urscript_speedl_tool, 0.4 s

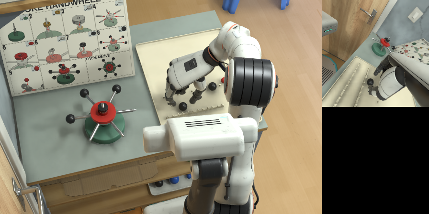R 116 1382 923, -1 100 -1, -98 -1 -19, 24, tips 22 35 177, 21 99 178, 9 61 105, -14 57 93, -30 56 85. Base. Camera 2333, 3 84 54, 100 -3 0

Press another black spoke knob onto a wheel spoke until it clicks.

speedl(in_tool([0.001, 0.000, 0.002, 0.00, 0.00, 0.00]), a=5)
rq_move(211)
set_thumb([0.000, 0.000, 0.000])
set_index([0.000, 0.000, 0.000])
set_middle([0.000, 0.000, 0.000])
set_ring([0.000, 0.000, 0.000])
set_little([0.000, 0.000, 0.000])
set_base([0.000, 0.000, 0.000])
